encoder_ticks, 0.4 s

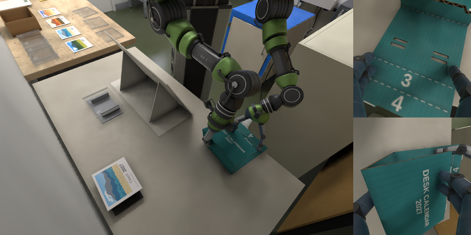R joints -28 4 84 -25 -89 -85, 441 -43 102, -10 24 -97, -39 88 26, 84, tips 0 -51 145, 12 50 147, -12 50 147. L joints 3 -5 67 52 -82 4, 423 81 20, 48 -48 -74, -75 -66 -6, 119, tips 0 69 145, 12 -67 146, -12 -68 147. Torso joints 836. Base. Camera 771 -284 654, -61 14 -78, 17 98 5
1732,2090,3006,1763,1030,1077,84,0,-51,145,12,50,147,-12,50,147,2080,1992,2811,2645,1117,2090,119,0,69,145,12,-67,146,-12,-68,147,836,0,0,2048

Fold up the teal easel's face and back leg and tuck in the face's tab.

1733,2092,3002,1762,1031,1075,70,0,-34,145,12,49,147,-12,49,147,2073,1994,2794,2642,1138,2087,104,0,55,148,12,-68,147,-12,-52,150,835,0,0,2048
